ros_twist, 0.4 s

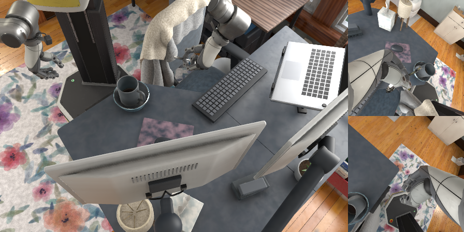R 439 86 256, -34 39 -85, 62 -59 -52, 20, tips 16 33 135, 25 69 135, 7 69 135, -12 69 131. L 366 547 269, -37 -69 -62, -87 3 49, 0, tips 19 -44 122, 19 -58 123, 7 -47 76, -11 -44 67. Camera 1067 512 1095, -48 1 -88, -5 100 3

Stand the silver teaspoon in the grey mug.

right_twist: {linear: {x: 0.001, y: -0.001, z: 0.000}, angular: {x: 0.00, y: 0.00, z: 0.00}}
right_gripper: {position: 0.021}
right_thumb: {thumb_x: 0.000, thumb_y: 0.000, thumb_z: 0.000}
right_index: {index_x: 0.000, index_y: 0.000, index_z: 0.000}
right_middle: {middle_x: 0.000, middle_y: 0.000, middle_z: 0.000}
right_ring: {ring_x: 0.000, ring_y: 0.000, ring_z: 0.000}
left_twist: {linear: {x: 0.051, y: -0.206, z: -0.008}, angular: {x: -0.66, y: 0.07, z: -0.53}}
left_gripper: {position: 0.000}
left_thumb: {thumb_x: 0.000, thumb_y: 0.000, thumb_z: 0.000}
left_index: {index_x: 0.000, index_y: 0.000, index_z: 0.000}
left_middle: {middle_x: 0.000, middle_y: 0.000, middle_z: 0.000}
left_ring: {ring_x: 0.000, ring_y: 0.000, ring_z: 0.000}
